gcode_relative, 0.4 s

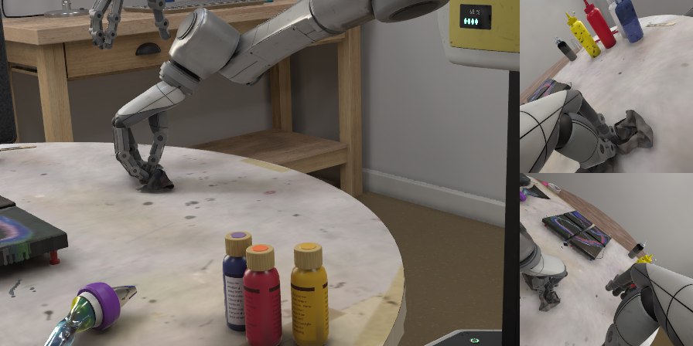R 548 -439 213, 0 0 -100, 100 0 0, 104, tips 9 -10 133, 25 112 135, 7 113 135, -11 113 131. L 634 -302 17, 1 0 -100, -87 50 -1, 0, tips 17 -43 134, 26 -56 136, 5 -53 136, -11 -52 131. Camera 1280 833 357, -59 -76 -26, -78 62 -5

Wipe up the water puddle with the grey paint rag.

T2 G91 G1 X7.2 Y16.0 Z0.2 A0.0 B0.0 C0.0 S0.2
